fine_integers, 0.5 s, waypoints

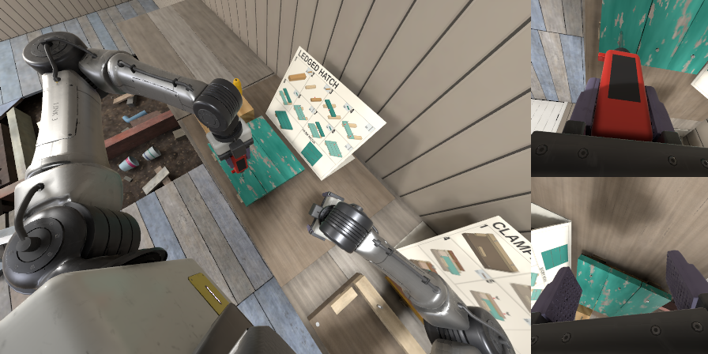R 384 -22 192, 28 17 -94, -92 -22 -31, 94. L 331 255 271, -3 -12 -99, 96 -27 0, 42. Base. Head 41 68. Camera 203 37 709, 28 25 -93, 66 -75 0
38363,-2211,19193,-22319,17302,-1705,9400,33125,25516,27097,24435,18513,-1486,4183,0,0,0,7186,11834

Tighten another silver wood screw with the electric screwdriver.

38383,-2167,19157,-22312,17296,-1697,9400,32319,22237,27242,24410,18501,-1524,3055,9,-4,-3,7182,11834
